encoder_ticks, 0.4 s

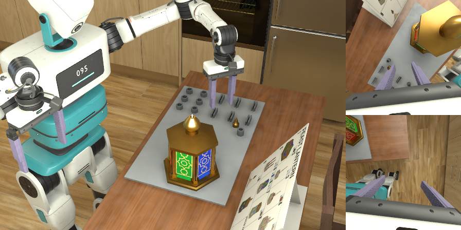R joints 121 71 -77 127 126 -115 66, 274 -291 1167, 0 0 -100, 0 -100 0, 128. L joints 117 50 -108 90 -73 93 2, 493 303 1073, 0 0 -100, -57 -82 0, 56. Torso joints 397. Base. Camera 1096 -835 1997, -46 65 -61, 82 57 -1
3423,2853,1171,3495,3485,737,2799,128,3375,2621,817,3068,1214,3105,2075,56,397,0,0,2048

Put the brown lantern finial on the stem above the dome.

3424,2852,1171,3493,3486,735,2800,128,3375,2662,786,3038,1199,3094,2179,47,396,0,0,2048
